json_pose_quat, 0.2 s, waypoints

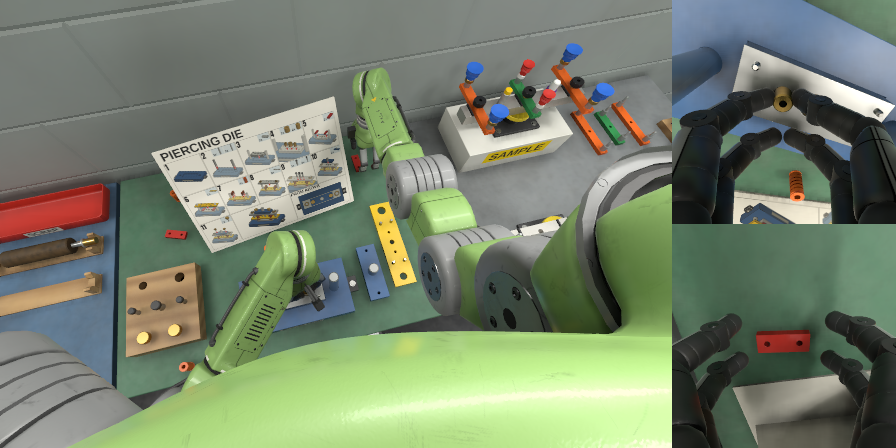R 606 -221 42, 0 0 -100, -100 -2 0, 66, tips 18 -41 147, 18 41 147, -18 40 146, -18 -41 147. L 264 29 62, 0 2 -100, -35 94 2, 12, tips 19 13 146, 18 -15 146, -18 -9 145, -18 8 144. Base. Head -13 67. Camera 90 -14 827, 38 -9 -92, -23 -97 0
{"right": {"position": [0.606, -0.221, 0.042], "rotation": [0.001, 0.713, -0.701, 0.001], "gripper": 0.066, "thumb": [0.018, -0.041, 0.147], "index": [0.018, 0.041, 0.147], "middle": [-0.018, 0.040, 0.146], "ring": [-0.018, -0.041, 0.147]}, "left": {"position": [0.264, 0.029, 0.062], "rotation": [0.002, -0.178, 0.984, 0.008], "gripper": 0.012, "thumb": [0.019, 0.013, 0.146], "index": [0.018, -0.015, 0.146], "middle": [-0.018, -0.009, 0.145], "ring": [-0.018, 0.008, 0.144]}, "base": [0.000, 0.000, 0.000], "head": [-0.234, 1.171]}

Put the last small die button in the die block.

{"right": {"rotation": [0.001, 0.709, -0.705, 0.000], "middle": [-0.018, 0.041, 0.146], "ring": [-0.018, -0.041, 0.146]}, "left": {"position": [0.264, 0.029, 0.060], "rotation": [0.000, -0.173, 0.985, 0.003], "gripper": 0.000, "thumb": [0.019, 0.009, 0.146], "index": [0.018, -0.008, 0.144]}, "head": [-0.234, 1.170]}
